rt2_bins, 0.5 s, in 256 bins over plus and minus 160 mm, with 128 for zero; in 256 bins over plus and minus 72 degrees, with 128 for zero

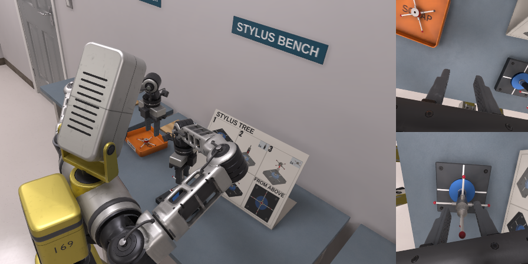R 376 90 137, 0 0 -100, 89 46 0, 40. L 381 330 197, 0 0 -100, 19 -98 0, 42. Base. Camera -114 -633 927, 50 66 -56, 82 -56 7

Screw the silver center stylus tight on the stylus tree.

0 128 127 154 128 128 128 163 128 128 128 128 128 128 158 128 128 128
